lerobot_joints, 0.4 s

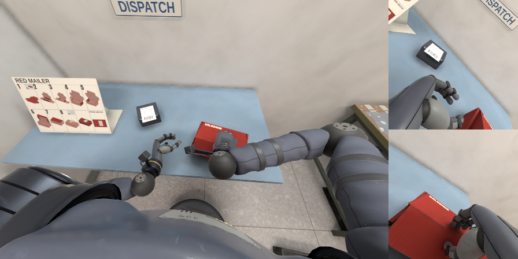R joints 74 18 -107 131 20 -110 116, 401 -22 937, 23 -2 -97, 97 -9 23, 35, tips 16 29 122, 21 77 125, 4 82 125, -12 88 122, -27 86 110. L joints -15 51 -48 138 -52 -64 173, 386 171 935, 76 -59 -26, -56 -81 17, 28, tips 15 -25 125, 24 -69 126, 6 -68 125, -10 -41 66, -21 -39 59. Torso joints 737. Base. Camera 120 18 1438, 56 14 -82, 24 -97 0
{"right_j1.pos": 74.0, "right_j2.pos": 17.7, "right_j3.pos": -107.0, "right_j4.pos": 130.8, "right_j5.pos": 20.2, "right_j6.pos": -109.7, "right_j7.pos": 116.4, "right_grip.pos": 37, "right_thumb_x.pos": 15.7, "right_thumb_y.pos": 29.2, "right_thumb_z.pos": 122.4, "right_index_x.pos": 20.7, "right_index_y.pos": 76.5, "right_index_z.pos": 125.4, "right_middle_x.pos": 4.1, "right_middle_y.pos": 82.2, "right_middle_z.pos": 124.7, "right_ring_x.pos": -12.4, "right_ring_y.pos": 87.7, "right_ring_z.pos": 121.9, "right_little_x.pos": -26.8, "right_little_y.pos": 85.8, "right_little_z.pos": 110.1, "left_j1.pos": -14.7, "left_j2.pos": 51.4, "left_j3.pos": -48.0, "left_j4.pos": 137.7, "left_j5.pos": -52.4, "left_j6.pos": -64.5, "left_j7.pos": 172.8, "left_grip.pos": 30, "left_thumb_x.pos": 15.2, "left_thumb_y.pos": -25.0, "left_thumb_z.pos": 124.6, "left_index_x.pos": 24.1, "left_index_y.pos": -68.6, "left_index_z.pos": 125.8, "left_middle_x.pos": 5.9, "left_middle_y.pos": -68.0, "left_middle_z.pos": 125.3, "left_ring_x.pos": -10.2, "left_ring_y.pos": -40.5, "left_ring_z.pos": 65.6, "left_little_x.pos": -21.0, "left_little_y.pos": -38.7, "left_little_z.pos": 59.2, "t1.pos": 737.0, "forward.pos": 0.0, "left.pos": 0.0, "turn_left.pos": 0.0}

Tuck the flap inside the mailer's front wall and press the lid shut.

{"right_j1.pos": 73.9, "right_j2.pos": 17.4, "right_j3.pos": -107.6, "right_j4.pos": 130.6, "right_j5.pos": 19.4, "right_j6.pos": -110.1, "right_j7.pos": 116.6, "right_grip.pos": 79, "right_thumb_x.pos": 15.1, "right_thumb_y.pos": -4.7, "right_thumb_z.pos": 123.7, "right_index_x.pos": 20.7, "right_index_y.pos": 87.4, "right_index_z.pos": 124.9, "right_middle_x.pos": 4.1, "right_middle_y.pos": 86.9, "right_middle_z.pos": 125.3, "right_ring_x.pos": -12.5, "right_ring_y.pos": 87.4, "right_ring_z.pos": 121.9, "right_little_x.pos": -27.7, "right_little_y.pos": 89.7, "right_little_z.pos": 109.1, "left_j1.pos": -14.7, "left_j2.pos": 51.4, "left_j3.pos": -47.9, "left_j4.pos": 137.7, "left_j5.pos": -52.4, "left_j6.pos": -64.4, "left_j7.pos": 172.8, "left_grip.pos": 30, "left_thumb_x.pos": 15.4, "left_thumb_y.pos": -25.1, "left_thumb_z.pos": 124.6, "left_index_x.pos": 24.1, "left_index_y.pos": -68.6, "left_index_z.pos": 125.8, "left_middle_x.pos": 5.8, "left_middle_y.pos": -68.1, "left_middle_z.pos": 125.3, "left_ring_x.pos": -10.2, "left_ring_y.pos": -40.7, "left_ring_z.pos": 65.6, "left_little_x.pos": -20.7, "left_little_y.pos": -38.7, "left_little_z.pos": 59.2, "t1.pos": 737.0, "forward.pos": 0.0, "left.pos": 0.0, "turn_left.pos": 0.0}
